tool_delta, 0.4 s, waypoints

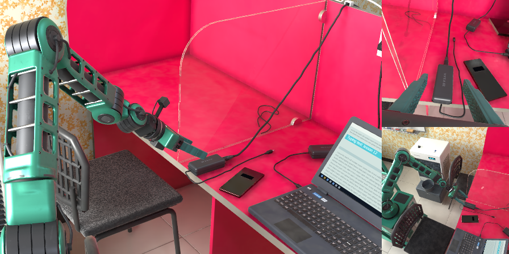R 39 912 1584, 68 60 43, 54 0 -84, 74. Camera 999, 1 47 88, 100 -3 0

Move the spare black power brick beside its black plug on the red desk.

R498500507501500499500
